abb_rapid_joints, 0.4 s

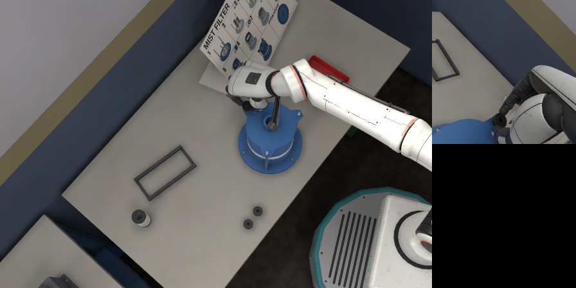R joints 23 8 98 0 42 -30, 655 -205 1057, 1 -4 -100, 98 -18 2, 12, tips 21 44 176, 22 89 178, 10 64 88, -15 61 80, -31 59 72. Torso joints 461. Camera 474 298 2308, 18 -27 -95, -95 -29 -9
MoveAbsJ [22.8,8.2,98.4,-0.5,41.7,-30.4], vmax, fine, tool0;
g_MoveTo 11.7;
Set_thumb [21.4,43.5,175.8];
Set_index [21.7,88.9,177.9];
Set_middle [9.6,64.1,88.5];
Set_ring [-14.6,60.8,79.6];
Set_little [-31.0,59.3,72.1];
Set_torso [460.7];

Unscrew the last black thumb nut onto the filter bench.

MoveAbsJ [27.5,12.0,93.5,15.3,52.8,-66.3], vmax, fine, tool0;
g_MoveTo 0.0;
Set_thumb [21.1,51.7,173.5];
Set_index [23.0,79.8,175.5];
Set_middle [9.4,63.3,89.1];
Set_ring [-15.0,61.3,79.2];
Set_little [-30.3,59.2,72.1];
